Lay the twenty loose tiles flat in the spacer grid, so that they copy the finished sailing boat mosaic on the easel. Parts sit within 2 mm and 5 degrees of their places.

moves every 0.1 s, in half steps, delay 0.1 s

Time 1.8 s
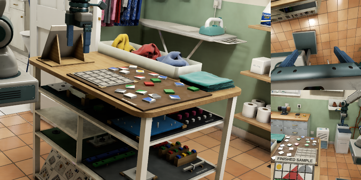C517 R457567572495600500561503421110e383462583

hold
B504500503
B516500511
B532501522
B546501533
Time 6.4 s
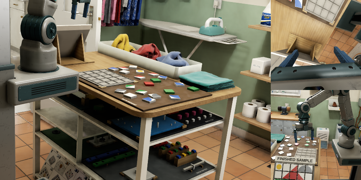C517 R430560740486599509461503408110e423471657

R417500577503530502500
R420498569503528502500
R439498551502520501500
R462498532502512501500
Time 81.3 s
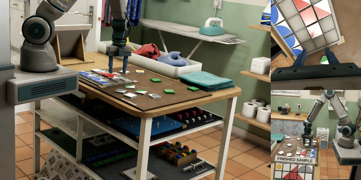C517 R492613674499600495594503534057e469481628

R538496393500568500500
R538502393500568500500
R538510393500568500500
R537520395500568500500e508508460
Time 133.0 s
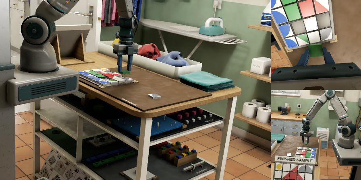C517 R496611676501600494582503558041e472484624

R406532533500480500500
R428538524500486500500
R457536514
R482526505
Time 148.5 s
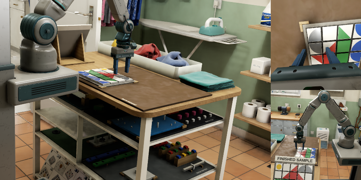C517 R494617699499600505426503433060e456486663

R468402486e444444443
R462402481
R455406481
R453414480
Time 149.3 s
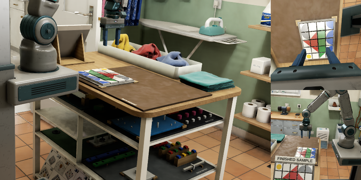C517 R479582692500600506426504433060e432467640

hold
hold
hold
hold
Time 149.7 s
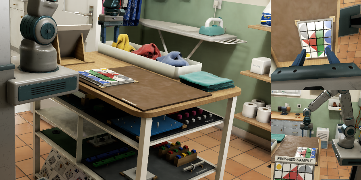C517 R478581692499600505426503433060e431467640

hold
hold
hold
hold
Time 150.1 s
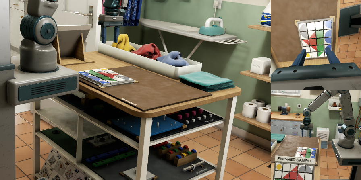C517 R478581692499600505426503433060e431467640

hold
hold
hold
hold
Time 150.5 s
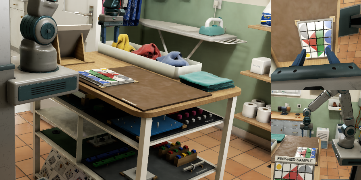C517 R478581692499600505426503433060e431467640

done
